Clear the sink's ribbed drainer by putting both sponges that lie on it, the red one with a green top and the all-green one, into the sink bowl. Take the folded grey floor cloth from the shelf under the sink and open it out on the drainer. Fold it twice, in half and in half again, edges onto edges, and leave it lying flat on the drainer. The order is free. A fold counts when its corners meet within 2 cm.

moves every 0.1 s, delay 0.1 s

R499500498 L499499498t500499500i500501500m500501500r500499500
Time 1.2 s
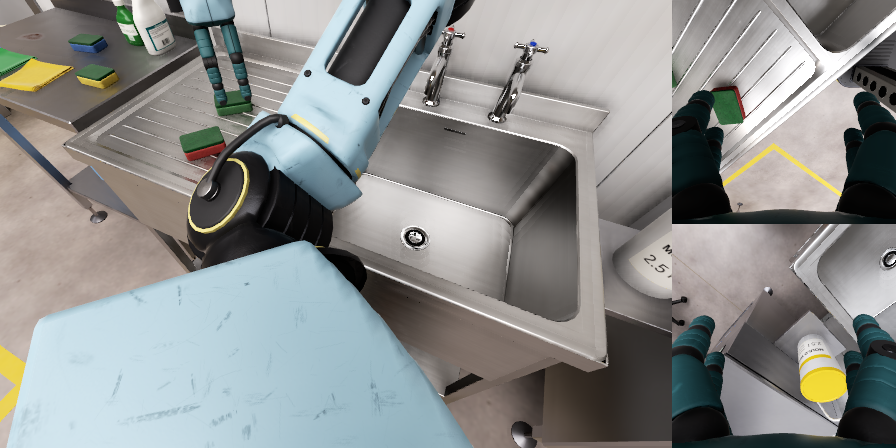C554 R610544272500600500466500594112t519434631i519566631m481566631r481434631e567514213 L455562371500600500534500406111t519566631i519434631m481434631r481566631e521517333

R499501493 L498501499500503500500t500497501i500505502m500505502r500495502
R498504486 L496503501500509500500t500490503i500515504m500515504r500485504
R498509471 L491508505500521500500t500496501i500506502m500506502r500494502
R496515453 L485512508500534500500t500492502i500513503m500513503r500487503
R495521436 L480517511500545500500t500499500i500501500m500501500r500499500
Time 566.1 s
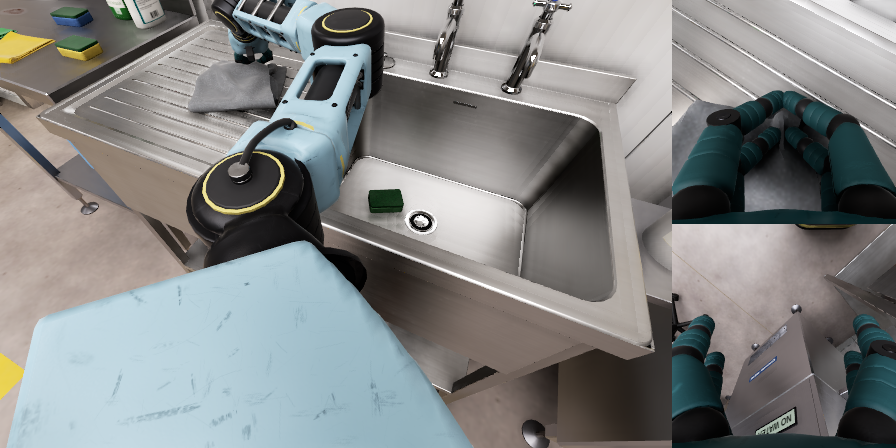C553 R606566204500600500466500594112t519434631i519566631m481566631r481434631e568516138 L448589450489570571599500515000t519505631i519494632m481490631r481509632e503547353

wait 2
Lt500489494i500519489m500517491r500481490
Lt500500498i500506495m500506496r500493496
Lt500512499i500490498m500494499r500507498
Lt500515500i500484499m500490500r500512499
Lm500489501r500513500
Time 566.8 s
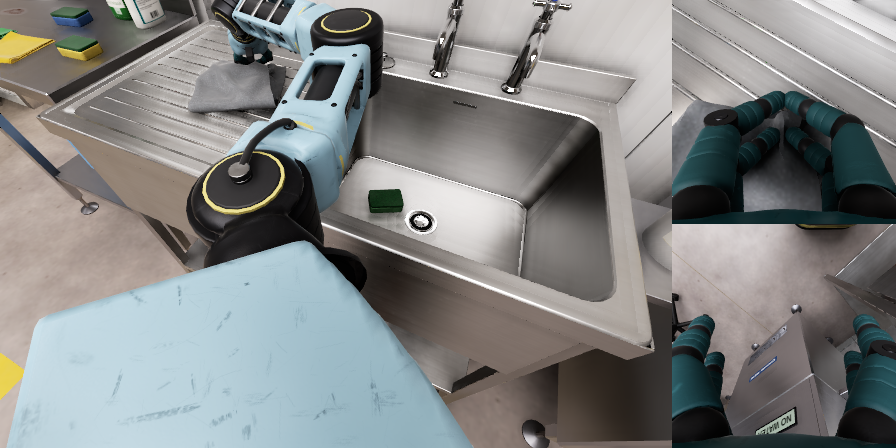C553 R605566204500600500466500594112t519434631i519566631m481566631r481434631e568516138 L448589450489570571599500515004t519511630i519491630m481488630r481512631e503547353

Lm500489501r500511501
Lr500505500
Lm500494500r500501500
L499498499t500502500i500498500m500494500r500501500
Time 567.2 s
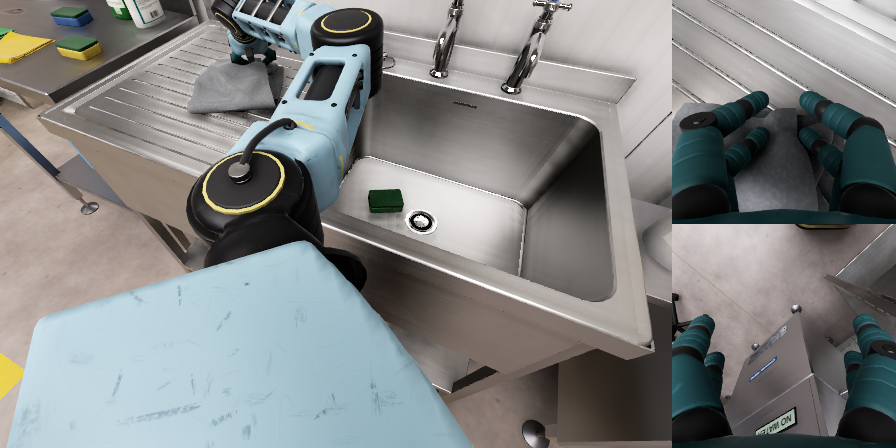C553 R606568207500600500466500594112t519434631i519566631m481566631r481434631e569518140 L447591452489570571599500516025t519521631i519479631m481477631r481523631e503549356

L499496498
L499491498t500502500r500501500
L498485498501500500500m500499500r500500501
L497480497r500499500
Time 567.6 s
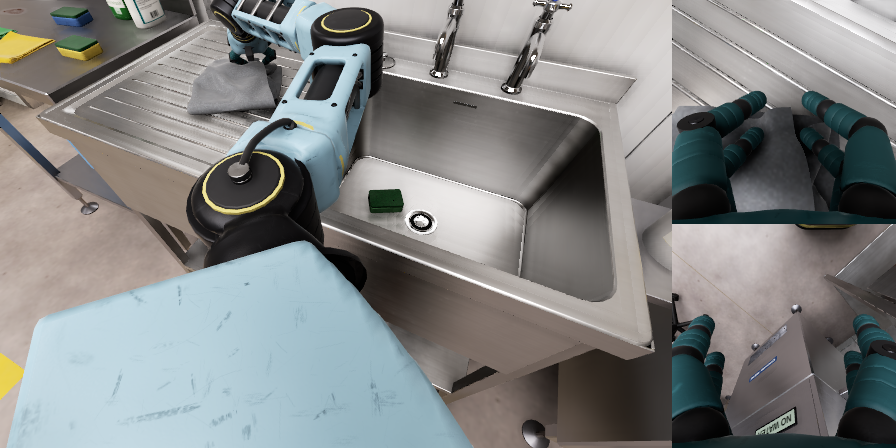C553 R606568207500600500466500594112t519434631i519566631m481566631r481434631e569518140 L447590452489570571599500516029t519523631i519477631m481473631r481523631e503548356

L495477495500499500500m500503500
L493477492498499500500t500506500i500494500m500498500r500506500
L490477490497499500500r500506500
L487479488496499499500t500510500i500489500m500492500r500511500
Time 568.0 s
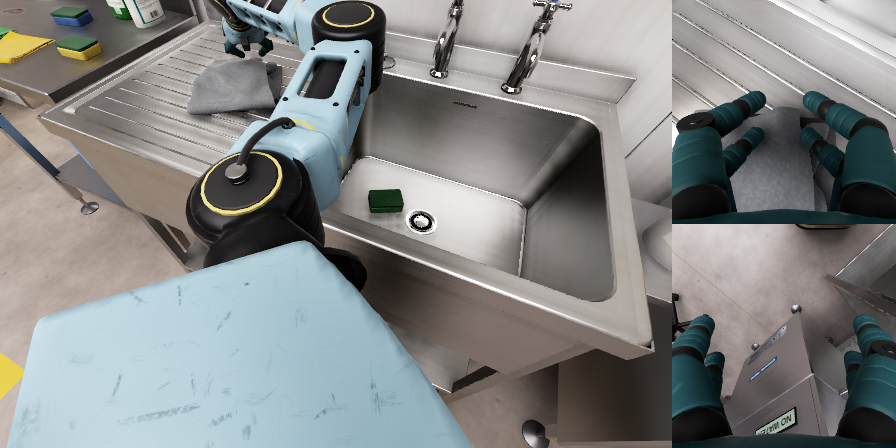C553 R606568207500600500466500594112t519434631i519566631m481566631r481434631e569518140 L446583451488570570599500516035t519526631i519475631m481473631r481525631e503546355

L485480486495499499500
L484481485495499499500t500510500i500489500m500490500r500510500
L483481485494499499500i500492500m500492500r500508500
L484481485494499499500t500509500i500490500m500490500r500510500
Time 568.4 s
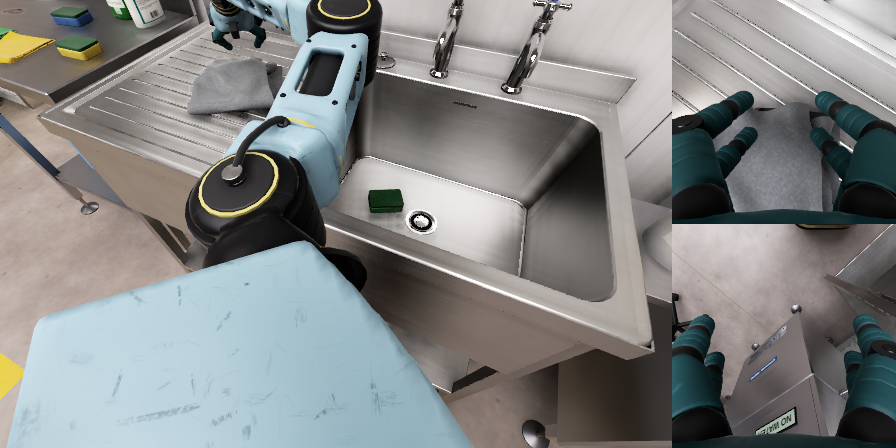C553 R606568207500600500466500594112t519434631i519566631m481566631r481434631e569518140 L441577447488574566599500517056t519537631i519464631m481464631r481536631e500543356

L484481485494499499500t500508500i500491500m500491500r500509500
L484481485495499499500t500510500i500490500m500490500r500510500
L484481486495499499500t500510500i500489500m500489500r500511500
L486484487496499499500i500492500m500492500
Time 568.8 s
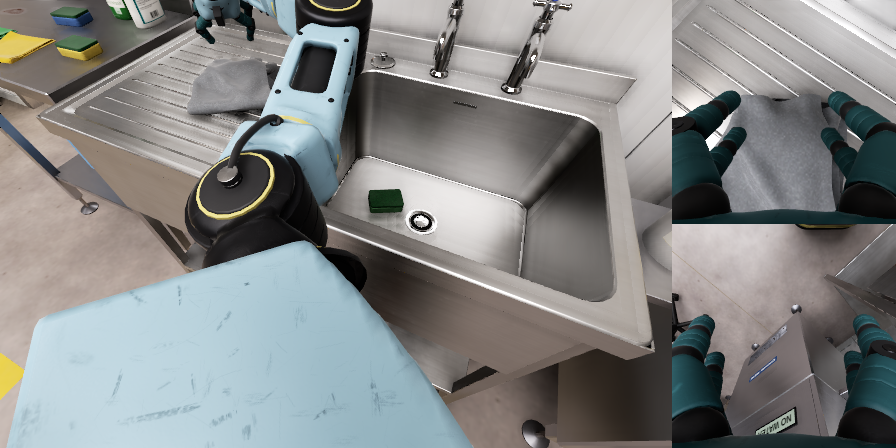C553 R606568207500600500466500594112t519434631i519566631m481566631r481434631e569518140 L437572443489578561598500518078t519548631i519453631m481453631r481547631e497541356

L489487490496499499500
L493491493
hold
hold
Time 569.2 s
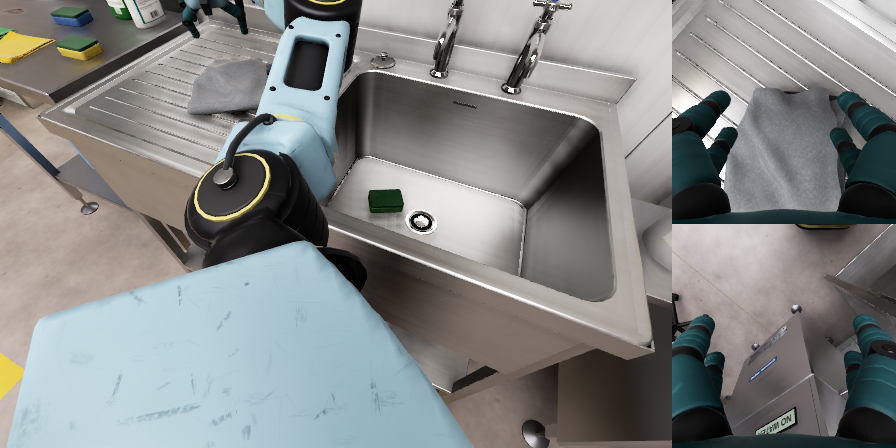C553 R606568207500600500466500594112t519434631i519566631m481566631r481434631e569518140 L434568440489581558598500519089t519553631i519447631m481447631r481553631e494540357

hold
hold
L497501500501500499500t500498500i500503500m500503500r500497500
L495503502502501498500t500494501i500510501m500510501r500491501
L491507505503502496500t500496500i500505500m500505500r500496500
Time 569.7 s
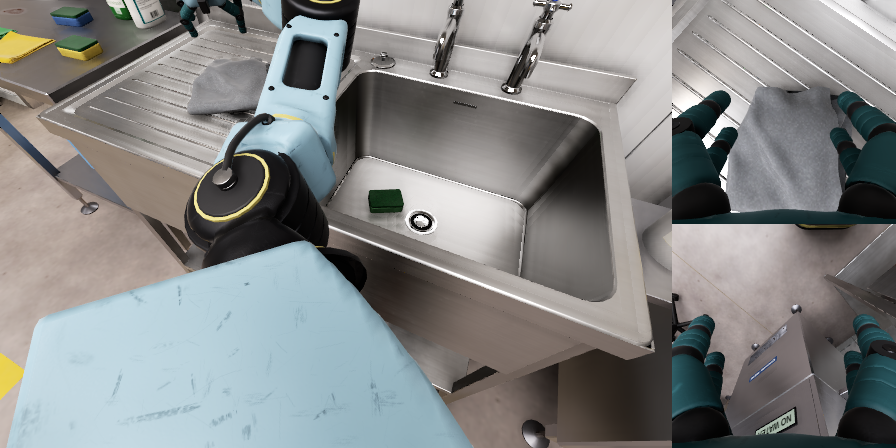C553 R606568207500600500466500594112t519434631i519566631m481566631r481434631e569518140 L433568440489581558598499519084t519551632i519450631m481450631r481550632e493540357

L487510507505503494500t500491500i500509500m500509500r500492500
L484513509506504493500t500492499i500503499m500503499r500492499
L482514511507504492500t500492500i500509500m500509500r500492500
L482515512507505491500t500499500i500501500m500501500r500500499
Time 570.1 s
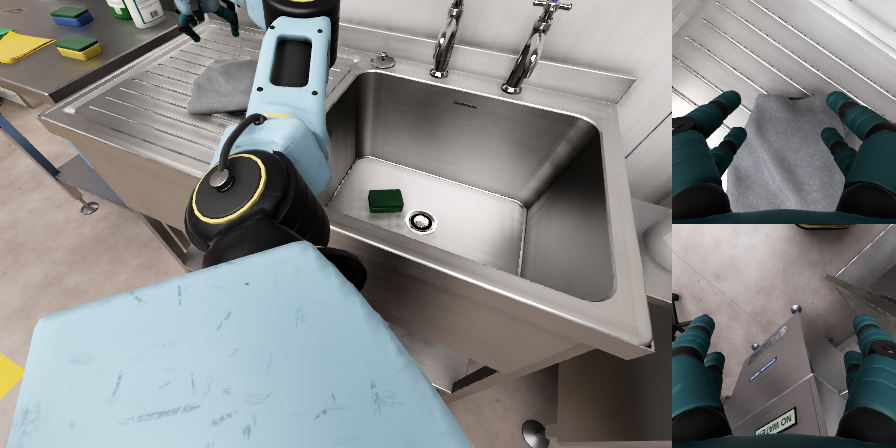C553 R606568207500600500466500594112t519434631i519566631m481566631r481434631e569518140 L429572443497578563599492515067t519541631i519458631m481458631r481541631e486540357

L481515512507505491500t500496500i500508500m500508500r500494500
L482516511507505491500t500496500i500504500m500504500r500496500
L482516510507505492500t500489500i500512500m500512500r500488500
L484517509506504493500t500488500i500511500m500511500r500488500
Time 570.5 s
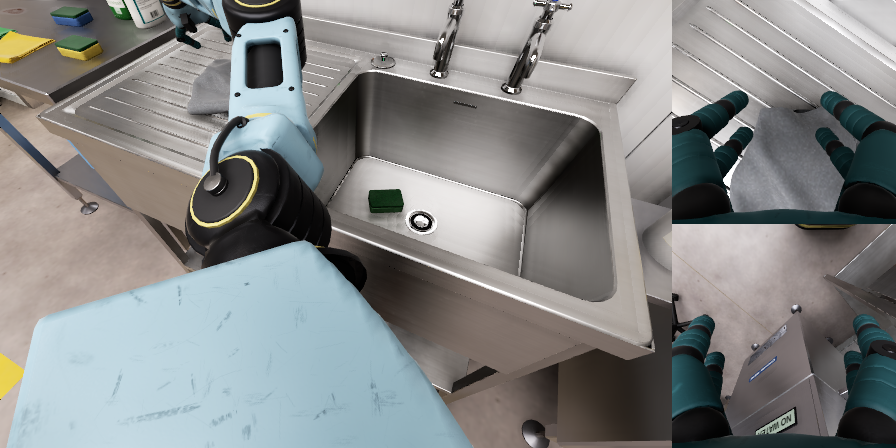C553 R606568207500600500466500594112t519434631i519566631m481566631r481434631e569518140 L424577447508573568598482509054t519535631i519465631m481465631r481536631e475542357

L486518508505503494500t500498499i500504499m500504499r500496499
L490519506t500493499i500511498m500511498r500489498
L492519505t500497499i500503499m500503499r500497499
L495516503t500492499i500510498m500510498r500490498
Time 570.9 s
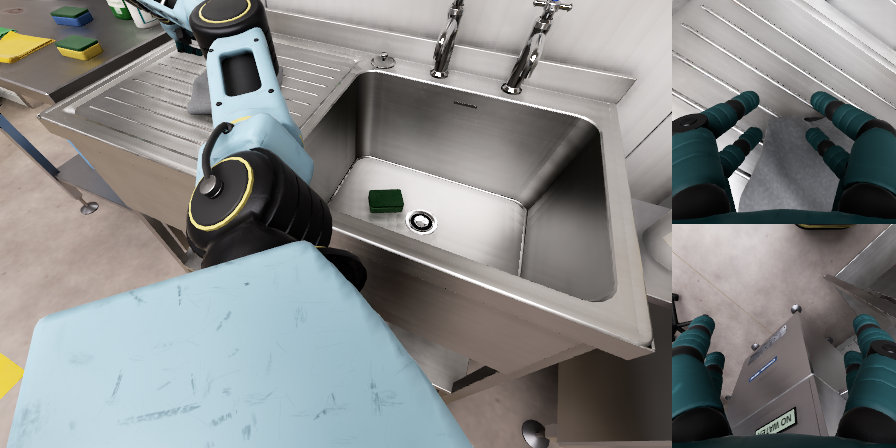C553 R606568207500600500466500594112t519434631i519566631m481566631r481434631e570518140 L420583450513570570597476506035t519527631i519475630m481475630r481526630e466546356

L497512501t500499500i500502500m500502500r500498500
Lt500494499i500509498m500509498r500491498
L499502499t500502501i500496502m500496502r500504502
hold
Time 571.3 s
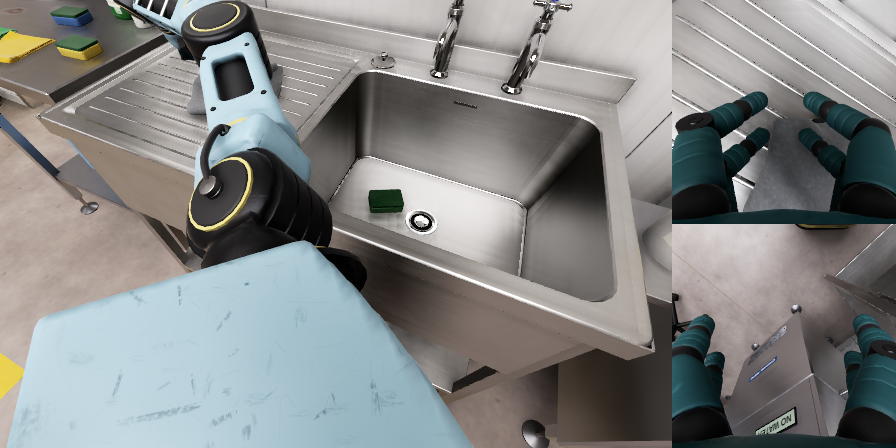C553 R606568207500600500466500594112t519434631i519566631m481566631r481434631e570518140 L420587451513570570597476505026t519522630i519480629m481480629r481520629e464547356

hold
hold
Lr500501500
Li500499500m500499500
L499501499502500500500
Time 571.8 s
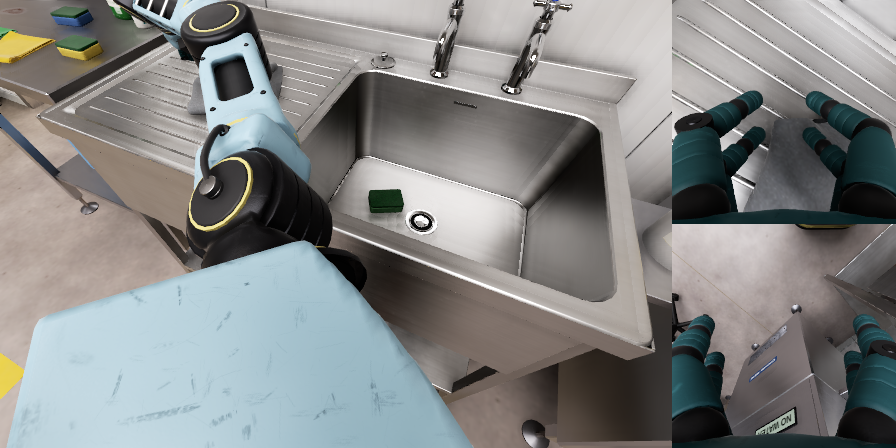C553 R606568207500600500466500594112t519434631i519566631m481566631r481434631e570518140 L420587451513570570597476506035t519526631i519474631m481474631r481526631e464547356

L499503499503500500500
L500505499504500500500
L501507499504499500500
L501508498503499500500
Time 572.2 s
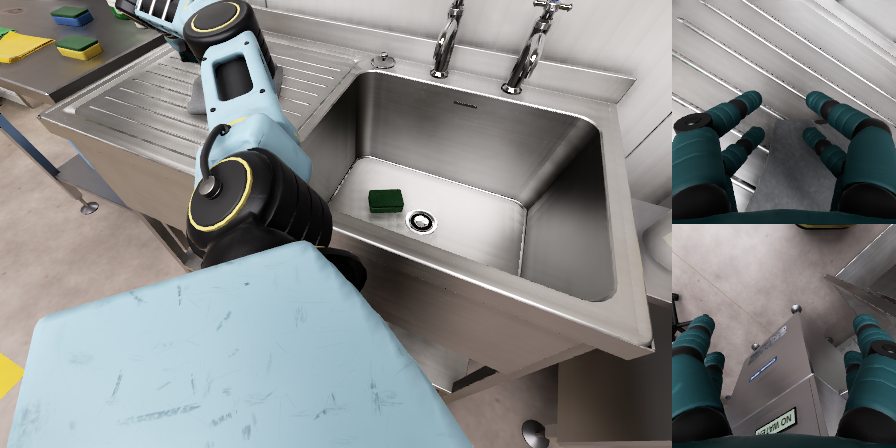C553 R606568207500600500466500594112t519434631i519566631m481566631r481434631e570518140 L420588451513567573597476505035t519526631i519474631m481474631r481526631e466547356

L500508498503499500500
L500508498
L499508498502500500500
L500507499
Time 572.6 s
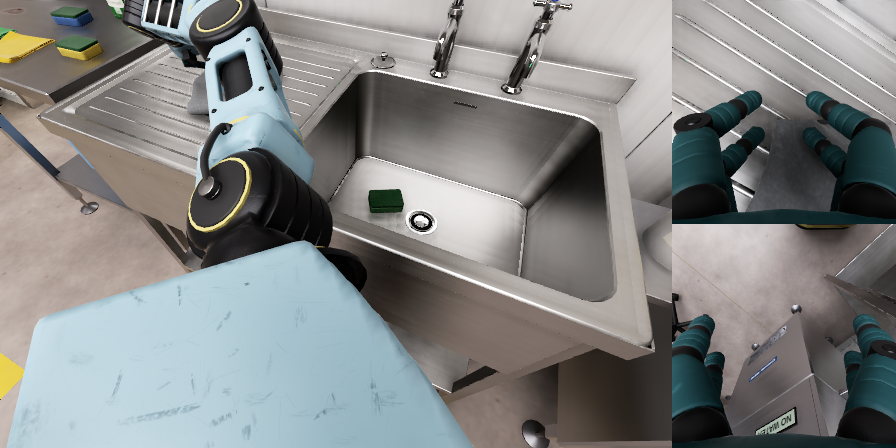C553 R606568207500600500466500594112t519434631i519566631m481566631r481434631e570518140 L420591451512565575597476505035t519526631i519474631m481474631r481526631e467547356

L500507499
L499507499
L499506498
hold
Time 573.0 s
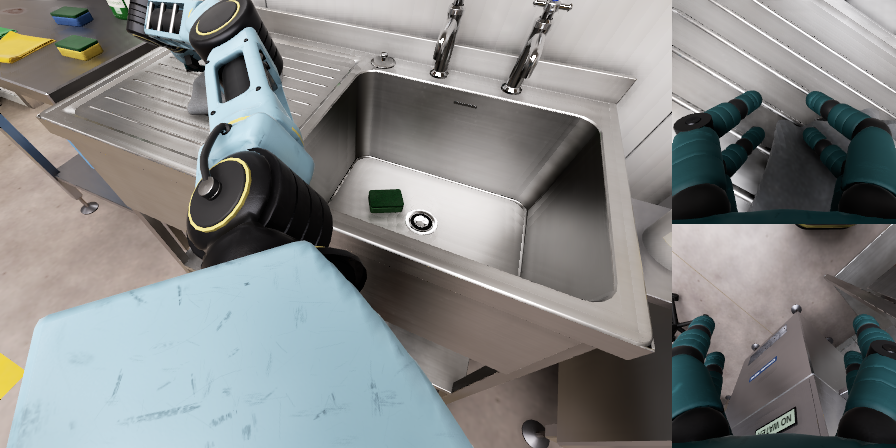C553 R606568207500600500466500594112t519434631i519566631m481566631r481434631e570518140 L420593451513565575597476505035t519526631i519474631m481474631r481526631e467547356

hold
L500500499
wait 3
L502498499
L505497499t500495500i500506500m500506500r500495500
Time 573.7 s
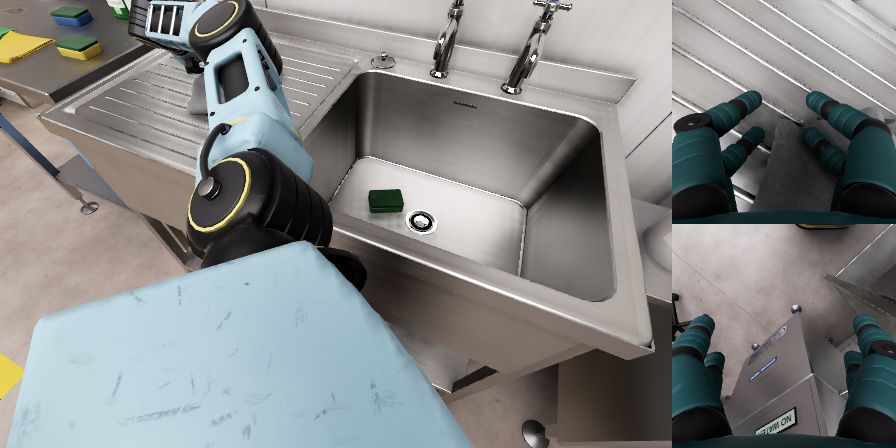C553 R606568207500600500466500594112t519434631i519566631m481566631r481434631e570518140 L420594451513565575597476505035t519526631i519474631m481474631r481526631e467547356

L505497499
Lt500495500i500506500m500506500r500495500
Lt500495500i500506500m500506500r500495500
Lt500495500i500506500m500506500r500495500
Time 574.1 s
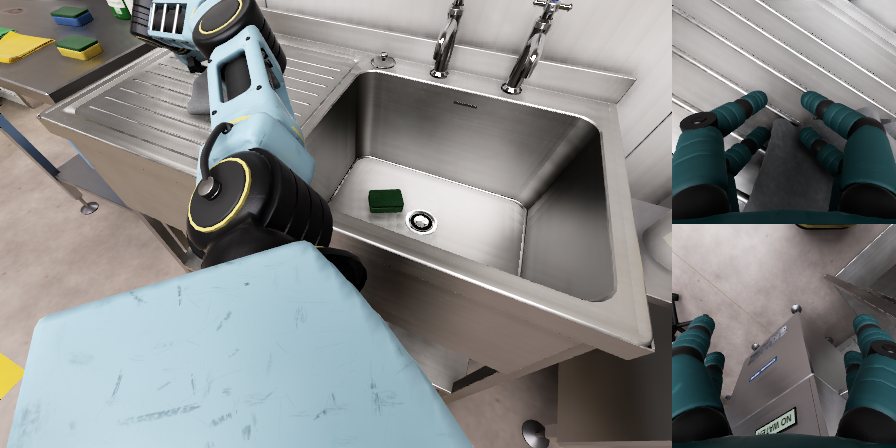C553 R606568207500600500466500594112t519434631i519566631m481566631r481434631e570518140 L421594451513565575597476505024t519520631i519480631m481480631r481521631e468546357

Lt500495500i500506500m500506500r500495500
Lt500495500i500506500m500506500r500495500
Lt500495500i500506500m500506500r500495500
Lt500495500i500506500m500506500r500495500
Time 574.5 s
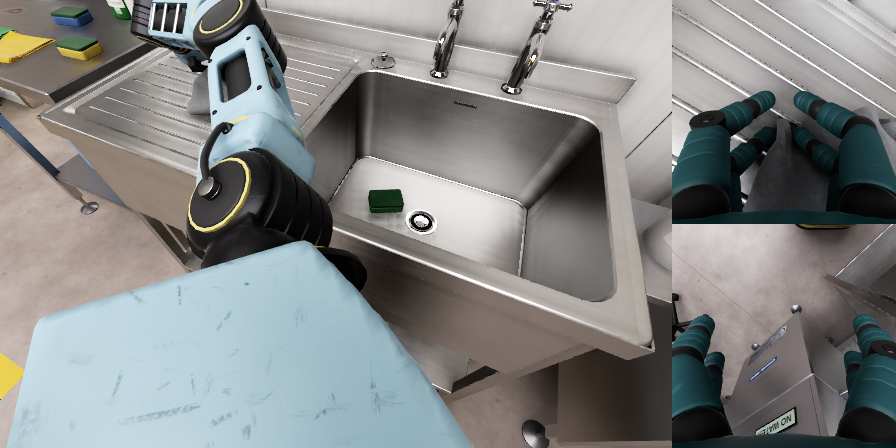C553 R606568207500600500466500594112t519434631i519566631m481566631r481434631e570518140 L421594451513565575597476505011t519514631i519487631m481487632r481516631e468546357

Lt500495500i500506500m500506500r500494500
Lt500495500i500506500m500506500r500494500
Lt500495500i500506499m500507499r500494499
Lt500495500i500506500m500508499r500493499
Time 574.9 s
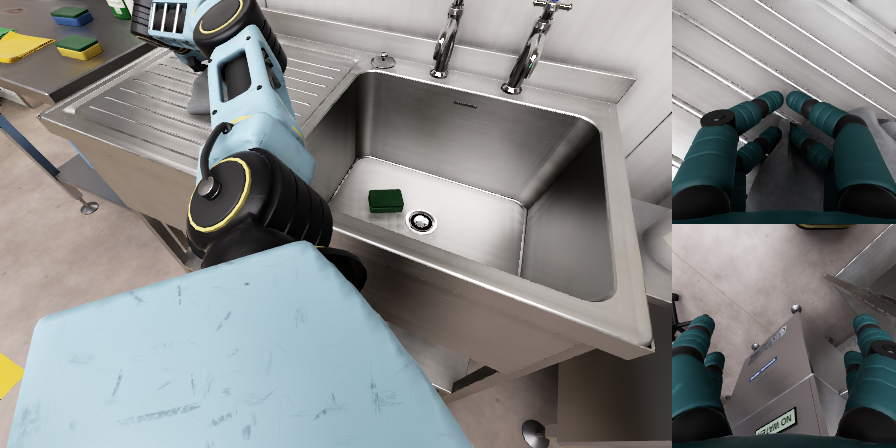C553 R606568207500600500466500594112t519434631i519566631m481566631r481434631e570518140 L421593451513565575597476505000t519508631i519493632m481491633r481512632e468546357

L500497499t500494500i500506500m500509499r500494499
L500495499t500493499i500506499m500504498r500496498
L501492498t500495497i500508496m500510495r500490496
L501489498t500490495i500516492m500517492r500483493
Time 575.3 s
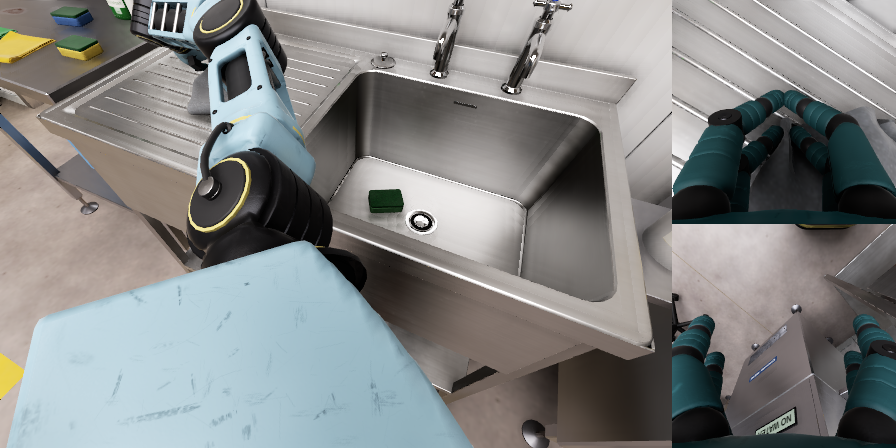C553 R606568207500600500466500594112t519434631i519566631m481566631r481434631e570518140 L421593451513565575597476505000t519506633i519493633m481492633r481513633e469546357

L502486498500499500500t500486493i500522488m500523489r500476490
L502483497499499502500t500484492i500524486m500526486r500474487
L505480497499500505500
L507478496498500508500
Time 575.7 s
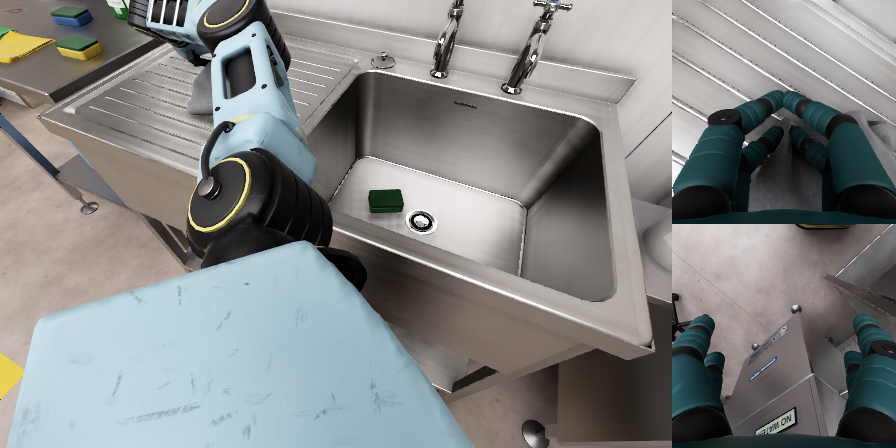C553 R606568207500600500466500594112t519434631i519566631m481566631r481434631e570518140 L422589451512565575597477505000t519505632i519494633m481493633r481511633e472544357

L508477496498500510500
L508478496497500510500
L507482496498500508500
L505487497498500506500
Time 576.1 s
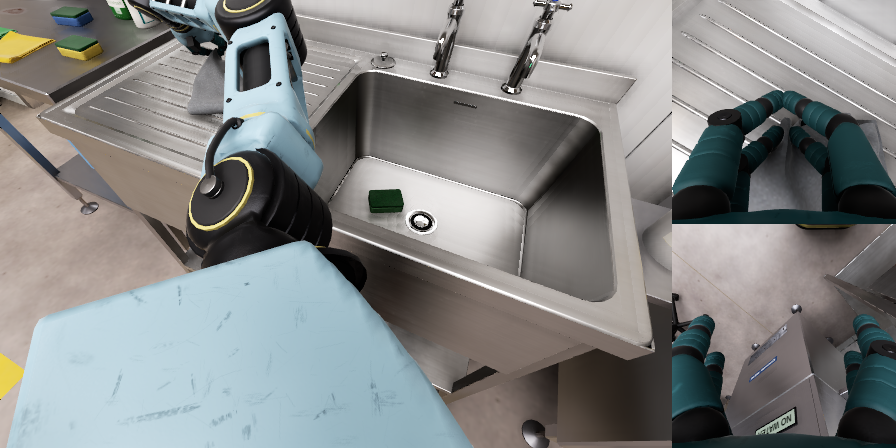C553 R606568207500600500466500594112t519434631i519566631m481566631r481434631e570518140 L425582450505568573599487506000t519505632i519494633m481493633r481511633e478541357

L503492498
hold
hold
hold
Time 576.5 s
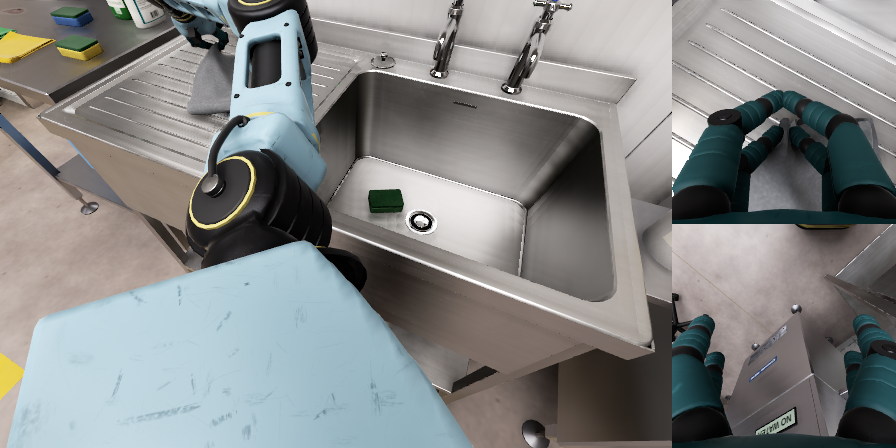C553 R606568207500600500466500594112t519434631i519566631m481566631r481434631e569518140 L426580449502569572599491506000t519505632i519494633m481493633r481511633e480540357

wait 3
L501496497500500501500
L503493495499500502500
L508488491498501504500
L512483487498501505500
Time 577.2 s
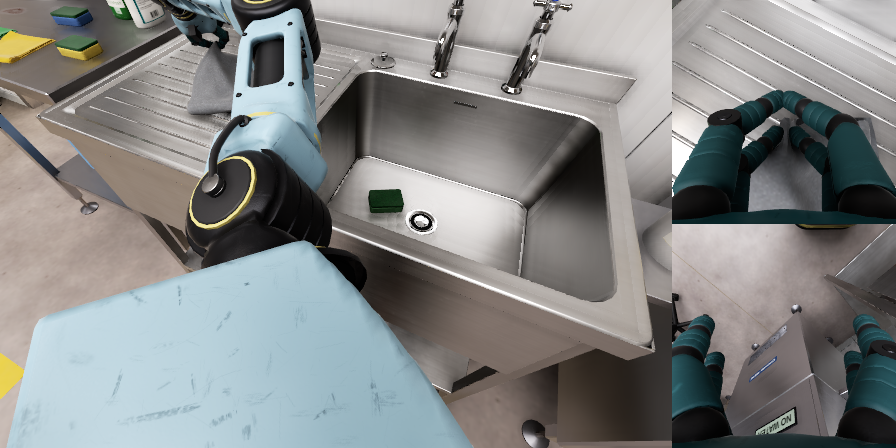C553 R606568207500600500466500594112t519434631i519566631m481566631r481434631e570518140 L426578448501570572600492506000t519505632i519494633m481493633r481511633e482540357

L517480484497501506500
L521480482497501507500
L523482480495500505500
L525485479495500503500
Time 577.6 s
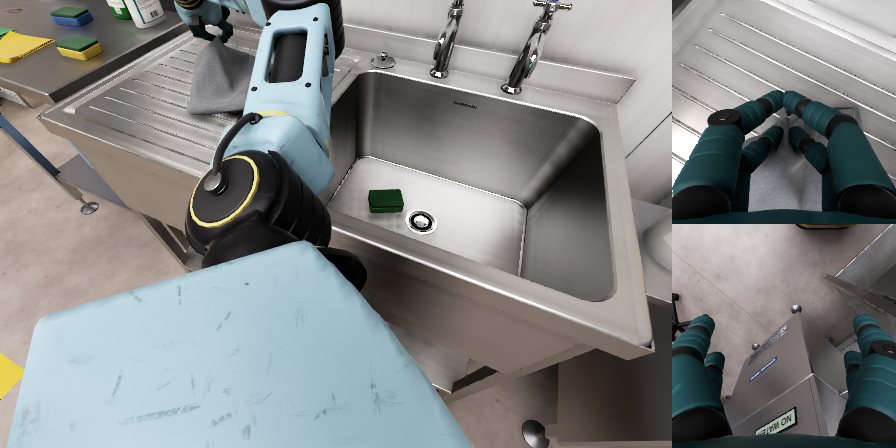C553 R606568207500600500466500594112t519434631i519566631m481566631r481434631e569518140 L432573443497572570600499505000t519505632i519494633m481493633r481511633e493537356

L526489478494500501500
L526493477494500500500
L526498478494500499500
L525502479494500499500
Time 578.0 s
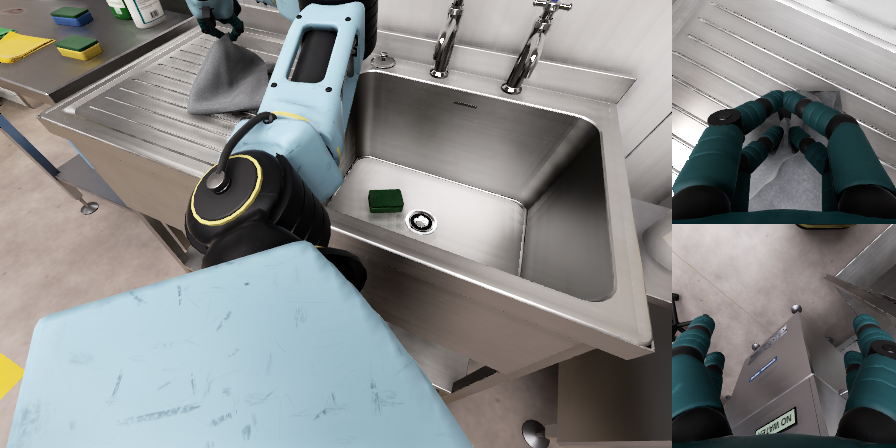C553 R606568207500600500466500594112t519434631i519566631m481566631r481434631e569518140 L440570437496575566600501505000t519505632i519494633m481493633r481511633e502535354

L524506480494500499500
L522508481495500500500
L520510482495500500500
L519510484496500500500
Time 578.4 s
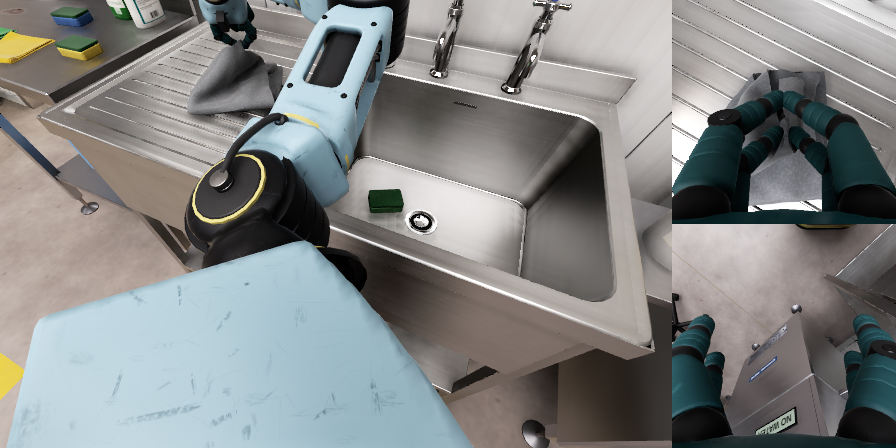C553 R606568207500600500466500594112t519434631i519566631m481566631r481434631e569518140 L448572431496579562600501505000t519505632i519494633m481493633r481511633e510535351

L515508487496500499500
L511506490
hold
L502501496
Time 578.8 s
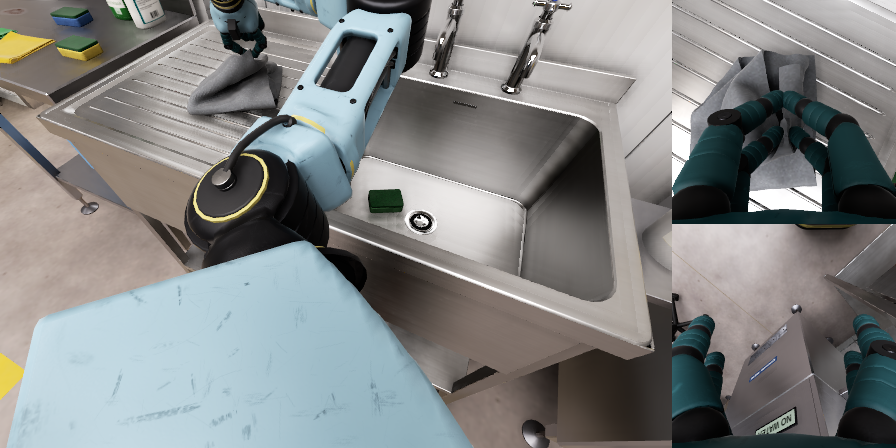C553 R605566204500600500466500594112t519434631i519566631m481566631r481434631e568516138 L452573426497581559600500505000t519505632i519494633m481493633r481511633e514534347

hold
hold
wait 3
L501499496
L502500493499500500500
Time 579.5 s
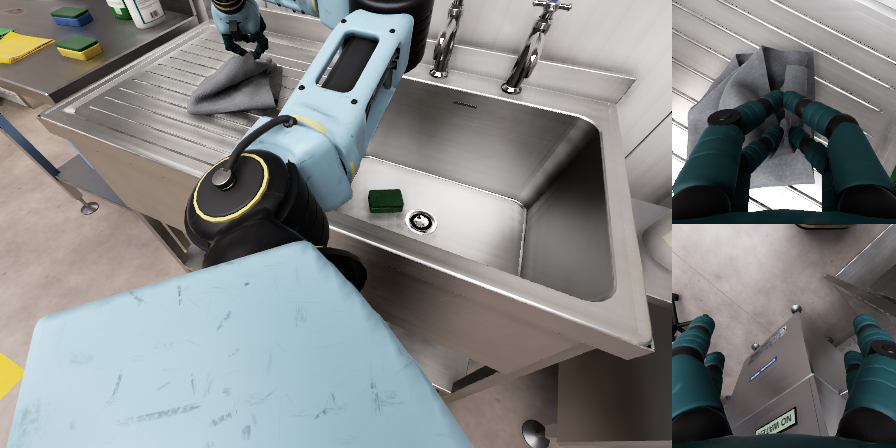C553 R605566204500600500466500594112t519434631i519566631m481566631r481434631e568516138 L453573425497581559600500505000t519505632i519494633m481493633r481511633e515534346

L506500487498500500500
L508501482497499500500
L510502477496499500500
L511503475496499500500
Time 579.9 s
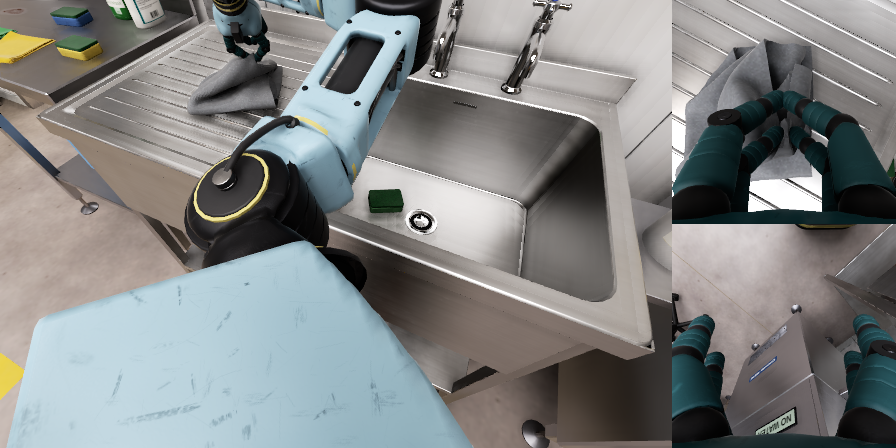C553 R606568207500600500466500594112t519434631i519566631m481566631r481434631e569518140 L454575424497582557600500506000t519505632i519494633m481493633r481511633e518535347

L510504475496499500500
L509505476496499500500
L507506477496499499500
L506507477496499499500
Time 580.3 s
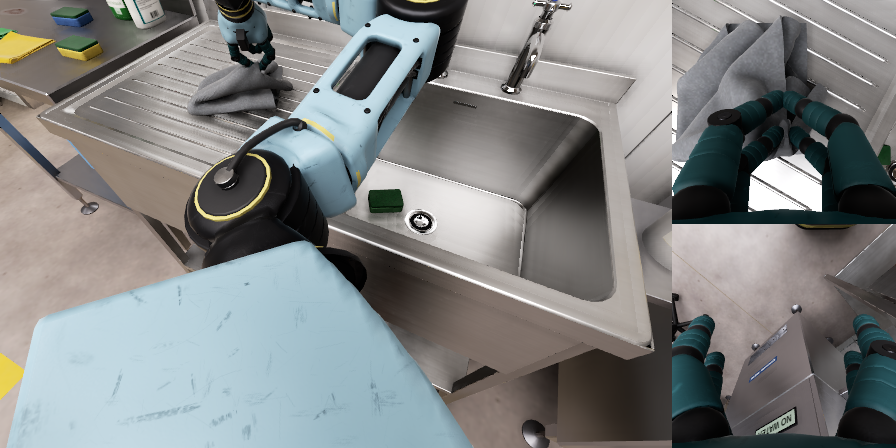C553 R605566204500600500466500594112t519434631i519566631m481566631r481434631e568516138 L458575414496584554600501506000t519505632i519494633m481493633r481511633e523534341

L506507478496499499500
L505507480
L505506484497499500500
L503504488
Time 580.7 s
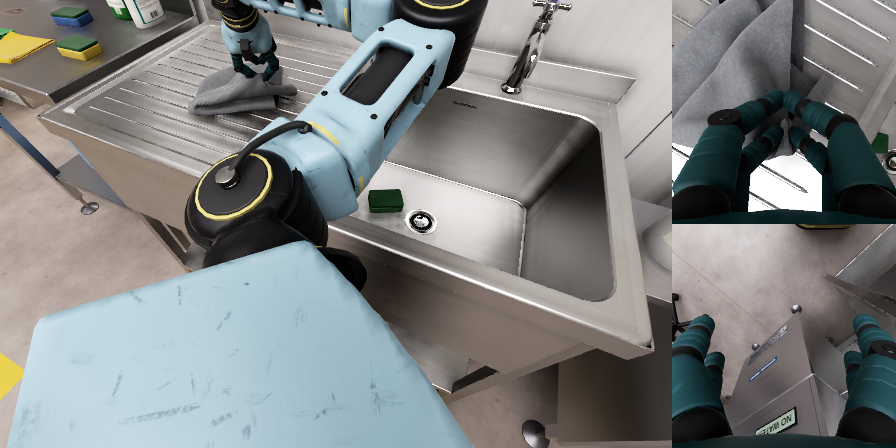C553 R605566204500600500466500594112t519434631i519566631m481566631r481434631e568516138 L460578408496586551600500507000t519505632i519494633m481493633r481511633e526535339

hold
L500501496
hold
hold
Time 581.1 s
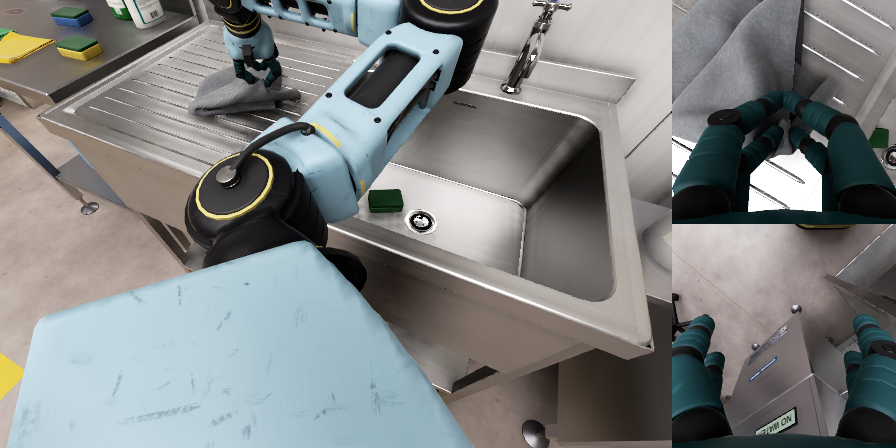C553 R605566204500600500466500594112t519434631i519566631m481566631r481434631e568516138 L460579405496587550600500508000t519505632i519494633m481493633r481511633e527535338

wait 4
L500500498503499500500
L500501497506498501500
L501502494512497502500
L501503492517496502500
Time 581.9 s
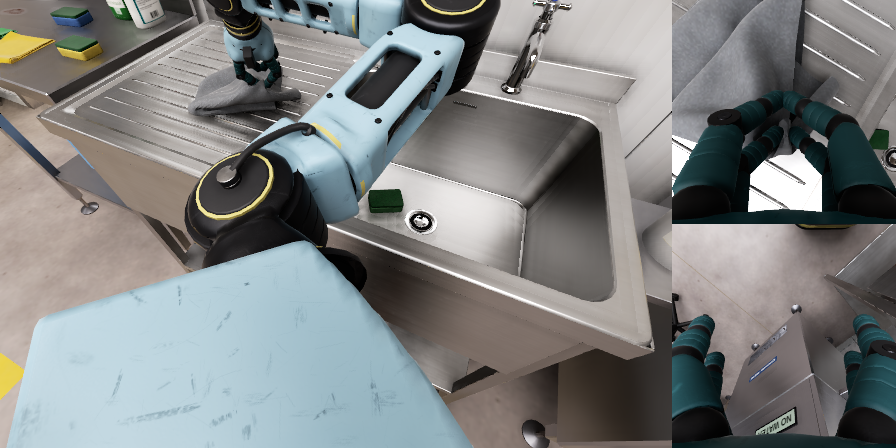C553 R605566204500600500466500594112t519434631i519566631m481566631r481434631e568516138 L461579405495585553600500509000t519505632i519494633m481493633r481511633e529535336

L501503490520494503500
L501504489521493503500
L500503490518494502500e520517482
L500502492514495502500e515518486
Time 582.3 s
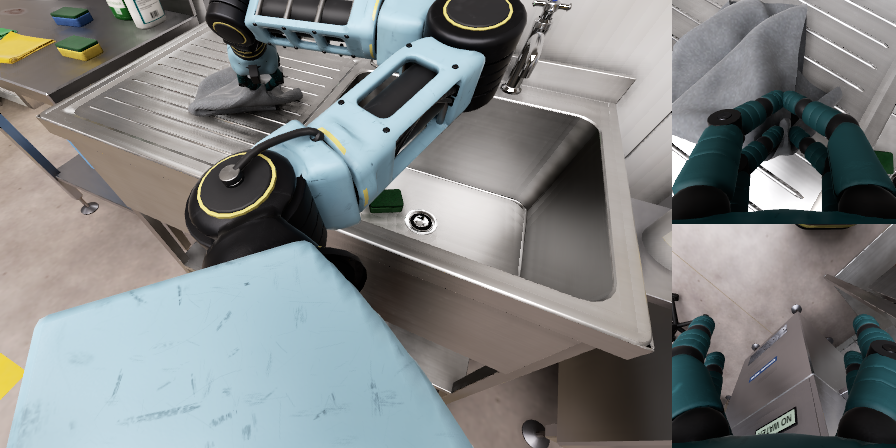C553 R605566204500600500466500594112t519434631i519566631m481566631r481434631e568516138 L461580403489572569599501515000t519505632i519494633m481493633r481511633e536539330

L499501495e509514492
Le505510496
hold
L499500499501500500500
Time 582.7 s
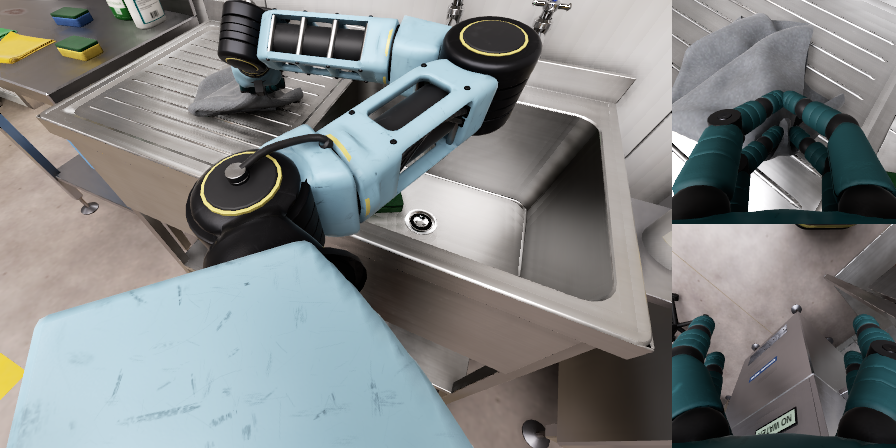C553 R605566204500600500466500594112t519434631i519566631m481566631r481434631e568516138 L461580402486565575598500518000t519505632i519494633m481493633r481511633e538542329

hold
hold
hold
hold
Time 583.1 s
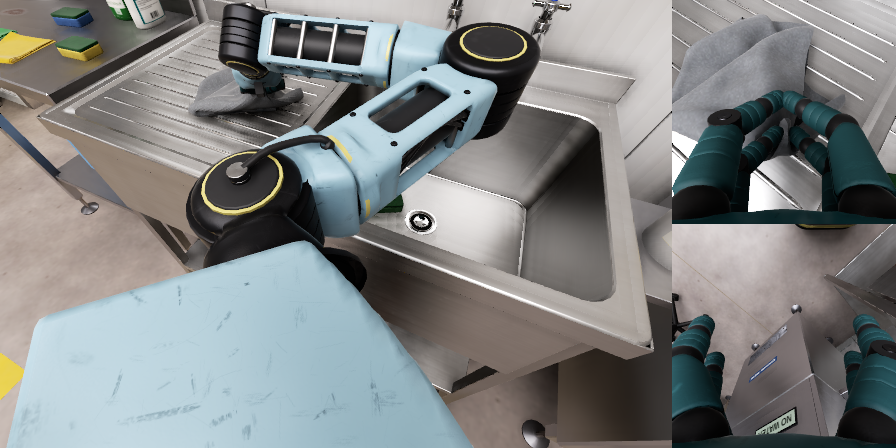C553 R605566204500600500466500594112t519434631i519566631m481566631r481434631e568517138 L461580402486564575598500518000t519505632i519494633m481493633r481511633e538543329

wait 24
L499501500499500500500
L499503500498501499500e499508503
L499507500496501499500e497512505
L499510500495502499500e497515506
L499513501494502499500
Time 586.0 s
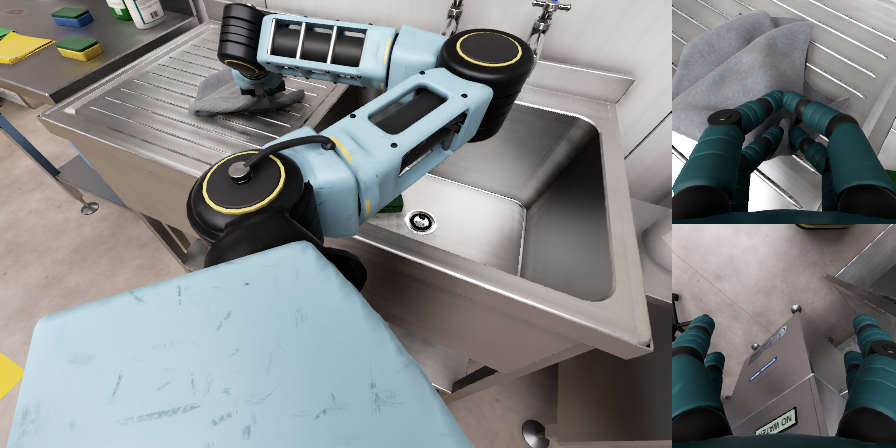C553 R605566205500600500466500594112t519434631i519566631m481566631r481434631e568517138 L461582402487567573599500517000t519505632i519494633m481493633r481511633e537546330

L499513501494502499500
L499512501495501499500
L499509500496501499500
hold
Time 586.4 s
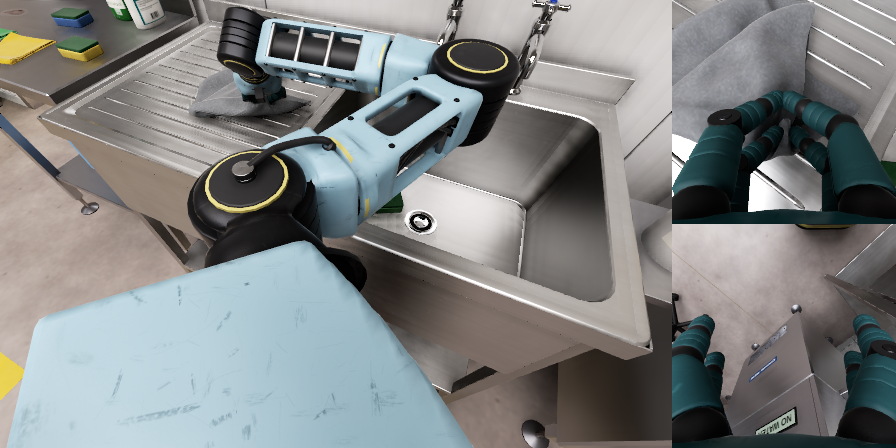C553 R605567204500600500466500594112t519434631i519566631m481566631r481434631e568517138 L461587402489571569599500516000t519505632i519494633m481493633r481511633e536548332

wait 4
Lt500489494i500519489m500520489r500479490
Lt500502498i500503495m500505495r500493495
Lt500513499i500488498m500490498r500506498
Lt500515500i500485499m500486498r500510499
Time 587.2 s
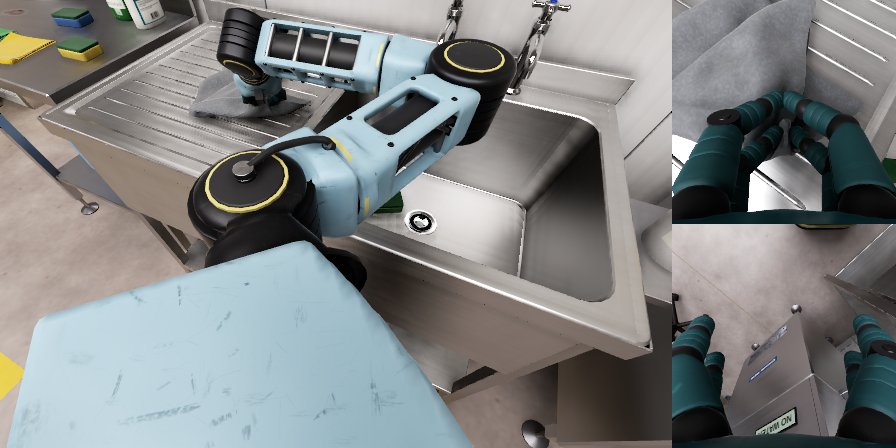C553 R605567204500600500466500594112t519434631i519566631m481566631r481434631e568517138 L461587402489572569599500515000t519507631i519494631m481492632r481511632e536548332

Lm500486499r500511500
Lm500492500r500507500
Lm500497500r500502500
hold
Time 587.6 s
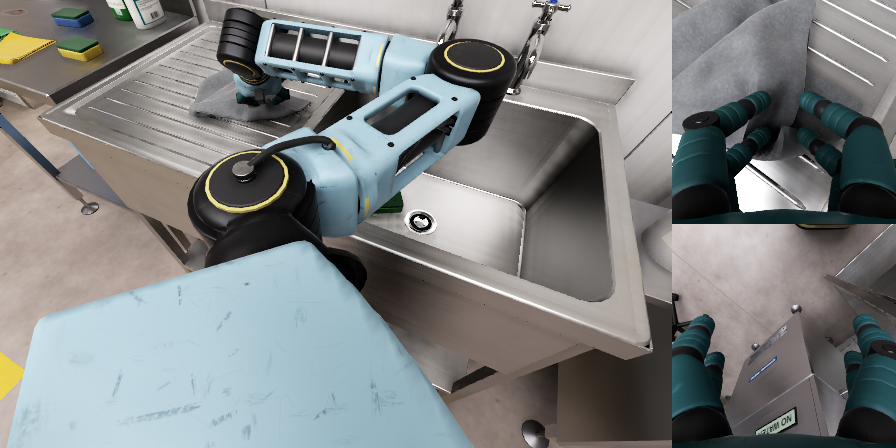C553 R605567204500600500466500594112t519434631i519566631m481566631r481434631e568517138 L461587402489572569599500515024t519521631i519480631m481479631r481521631e536548332

L499498499i500499500
L499495499499500500500
L498489500
L498483500498500499500
L497477501498500499500
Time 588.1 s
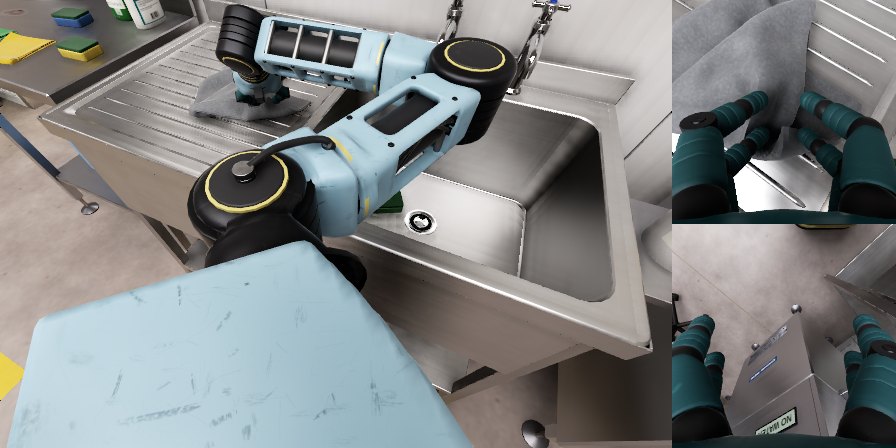C553 R605567204500600500466500594112t519434631i519566631m481566631r481434631e568517138 L461586402489572568599500515025t519521631i519479631m481479631r481521631e535547332

L497474502498500499500t500502500i500498500m500498500r500502500
L494473506498500499500t500505500i500496500m500496500r500504500
L491475511497500500500t500502500i500498500m500498500r500502500
L488478517497499500500t500508500i500492500m500492500r500508500
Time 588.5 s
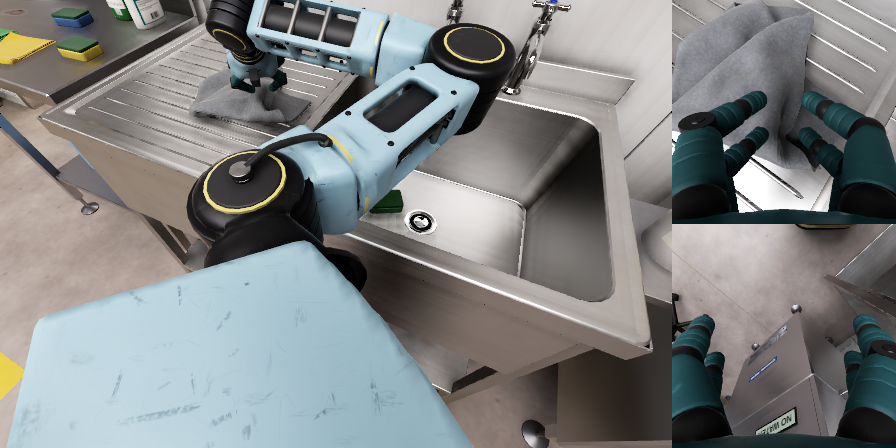C553 R605567204500600500466500594112t519434631i519566631m481566631r481434631e568517138 L460578404490574566599500515031t519524631i519477631m481476631r481523631e533544335

L485481522497499500500t500502500i500498500m500498500r500502500
L483483525497499499500t500511500i500489500m500489500r500511500
L482484526t500502500i500498500m500498500r500502500
L481485526498499499500t500512500i500487500m500487500r500513500
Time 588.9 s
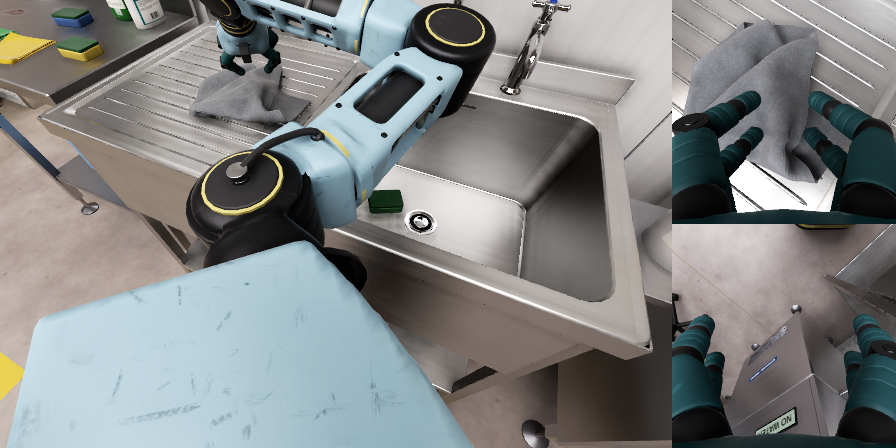C553 R605567204500600500466500594112t519434631i519566631m481566631r481434631e568517138 L456572410490577563599500516045t519531631i519470631m481470631r481530631e526541341

L481487526498499500500t500501500i500497500m500498500r500503500
L480488528498499500500t500512500i500487500m500487500r500513500
L479490529498499500500t500502500i500497500m500497500r500503500
L477492531t500513500i500487500m500487500r500513500
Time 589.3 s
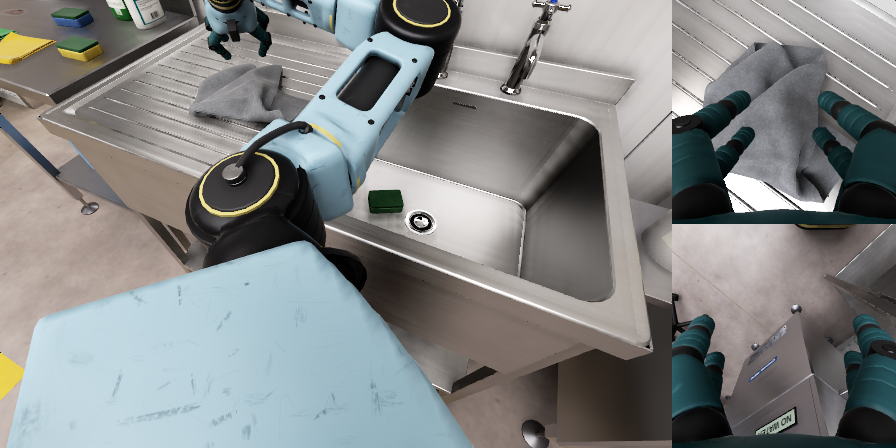C553 R605567204500600500466500594112t519434631i519566631m481566631r481434631e568517138 L450568419490579560599500517062t519540632i519461631m481461631r481539632e517539346

L475494532499499499500t500505500i500496500m500497500r500504500
L474496532499499499500t500513499i500486499m500486499r500514499
L474498531499499500500t500512499i500487499m500487499r500513499
L478499526
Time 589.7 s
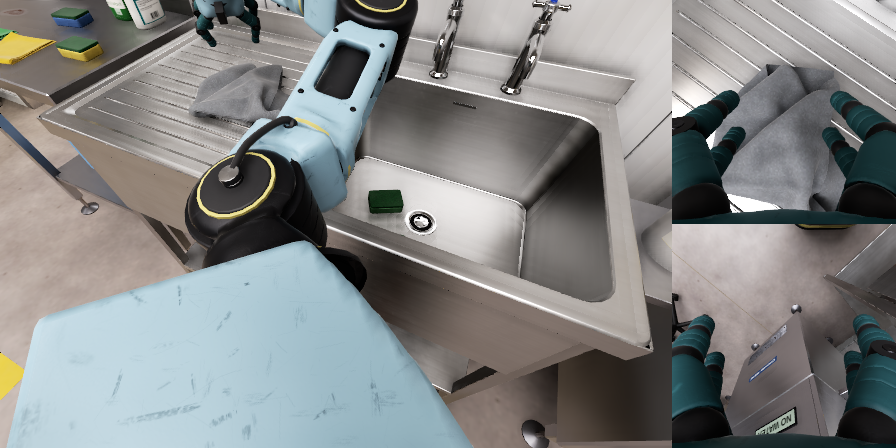C553 R605567204500600500466500594112t519434631i519566631m481566631r481434631e568517137 L443567429490581558598500518084t519551631i519451631m481451631r481549632e505538352

L483499519500500500500i500494500m500494500
L490499511
L495499505
hold
